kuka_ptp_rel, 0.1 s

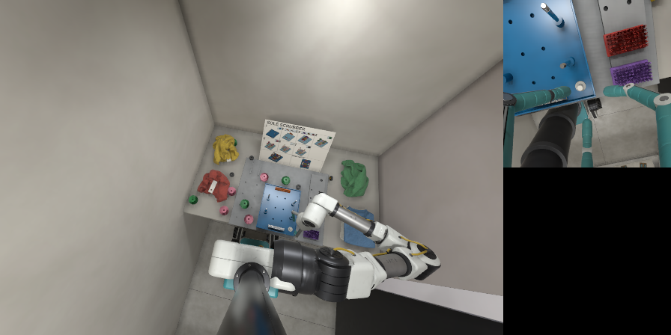R joints 26 68 -61 140 -127 86 25, 213 -213 937, 0 0 -100, -74 -67 0, 53, tips 0 -33 199, 29 16 199, -28 17 200. Torso joints 530. Base. Camera 31 0 2031, 40 7 -91, 16 -99 0

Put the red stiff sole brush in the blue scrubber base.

PTP_REL {A1 -0.26, A2 1.94, A3 0.76, A4 -0.96, A5 1.34, A6 -1.75, A7 1.03}
GRIP(53.5)
